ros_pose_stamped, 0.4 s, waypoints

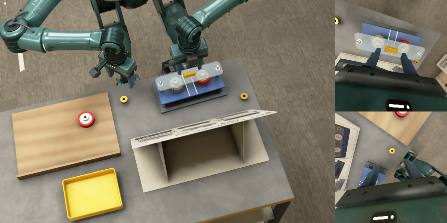R 416 -211 148, 0 0 -100, -82 -58 0, 71. L 467 6 147, 0 0 -100, 11 99 0, 57. Base. Camera 1282 -344 1533, -44 14 -88, 38 92 -4
right_pose: {position: {x: 0.4162, y: -0.2110, z: 0.1484}, orientation: {x: 0.888, y: -0.459, z: 0.001, w: 0.001}}
right_gripper: {position: 0.0707}
left_pose: {position: {x: 0.4668, y: 0.0059, z: 0.1471}, orientation: {x: -0.055, y: -0.999, z: 0.001, w: 0.000}}
left_gripper: {position: 0.0568}
base: {forward: 0.0000, left: 0.0000, turn_left: 0.000}

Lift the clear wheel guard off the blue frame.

right_pose: {position: {x: 0.4162, y: -0.2108, z: 0.1482}, orientation: {x: 0.888, y: -0.459, z: 0.001, w: 0.001}}
left_pose: {position: {x: 0.4674, y: 0.0056, z: 0.1162}, orientation: {x: -0.054, y: -0.999, z: 0.001, w: 0.000}}
base: {forward: 0.0000, left: 0.0001, turn_left: 0.000}
